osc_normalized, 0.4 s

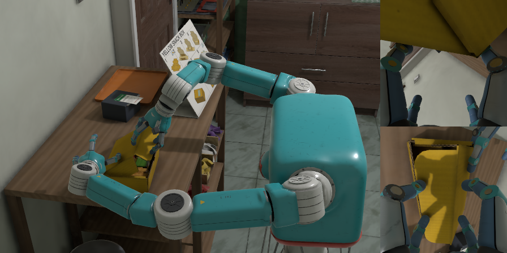R 531 -16 141, 49 3 -87, 66 -67 35, 74, tips 0 -43 123, 44 0 123, 0 44 123, -43 0 123. L 671 46 109, 16 -94 -30, -10 28 -95, 116, tips 0 64 123, 65 0 123, 0 -65 123, -65 0 123. Base. Camera 158 1238 953, 15 -85 -51, -99 -17 -2

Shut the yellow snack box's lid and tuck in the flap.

[0.013, 0.001, -0.122, 0.007, -0.161, 0.001, -0.17, 0.000, 0.000, 0.000, 0.000, 0.000, 0.000, 0.000, 0.000, 0.000, 0.000, 0.000, 0.000, 0.000, 0.000, 0.000, 0.000, 0.000, 0.000, -0.83, 0.000, 0.000, 0.000, 0.000, 0.000, 0.000, 0.000, 0.000, 0.000, 0.000, 0.000, 0.000, 0.000, 0.000, 0.000]
